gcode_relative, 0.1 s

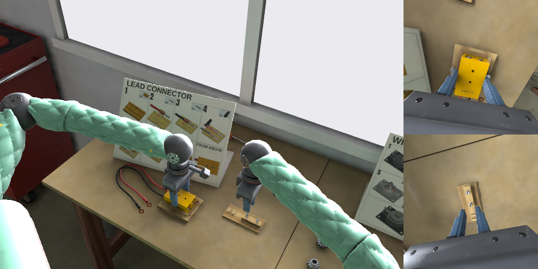R 570 -422 941, 0 0 -100, -95 32 0, 22. L 585 -199 906, -1 -1 -100, -95 32 0, 55. Base. Camera -182 -423 1858, 74 15 -65, 21 -98 1

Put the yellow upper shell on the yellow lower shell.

T2 G91 G1 X0.9 Y-0.1 Z-1.0 A0.0 B0.0 C0.0 S45.5
